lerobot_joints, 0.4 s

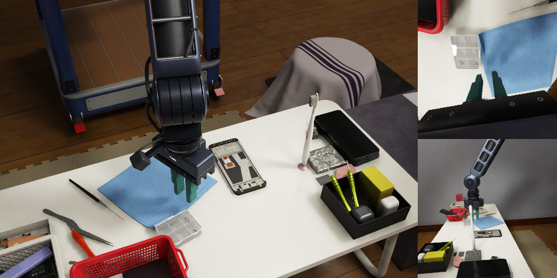R joints -3 93 -11 54 20 34 51, 990 -116 44, 0 0 -100, -90 -43 0, 22. Camera 1554 -300 716, -68 28 -67, 39 92 -1
{"j1.pos": -3.1, "j2.pos": 93.3, "j3.pos": -11.3, "j4.pos": 53.8, "j5.pos": 20.4, "j6.pos": 34.4, "j7.pos": 51.0, "grip.pos": 20}

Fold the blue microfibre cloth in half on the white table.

{"j1.pos": -2.9, "j2.pos": 97.1, "j3.pos": -11.6, "j4.pos": 49.2, "j5.pos": 20.4, "j6.pos": 35.2, "j7.pos": 51.8, "grip.pos": 20}
